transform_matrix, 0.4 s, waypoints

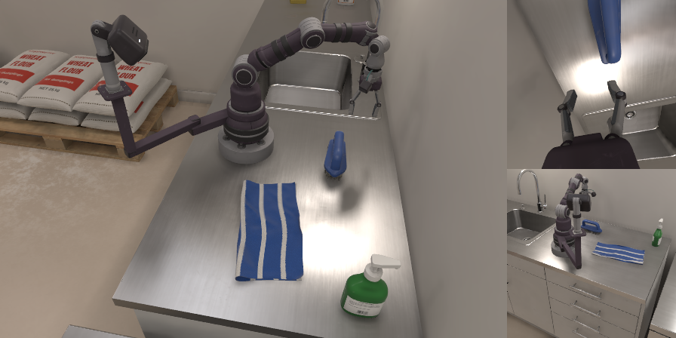R 198 266 141, 0 0 -100, -71 -70 0, 54. Camera 751 -498 705, -61 43 -66, 57 82 1
matrix: 0.705 -0.709 -0.002 0.198 -0.709 -0.705 0.004 0.266 -0.004 -0.001 -1.000 0.141; gripper: 0.054

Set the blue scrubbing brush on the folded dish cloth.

matrix: 0.674 -0.739 0.001 0.211 -0.739 -0.674 0.000 0.174 0.001 -0.001 -1.000 0.133
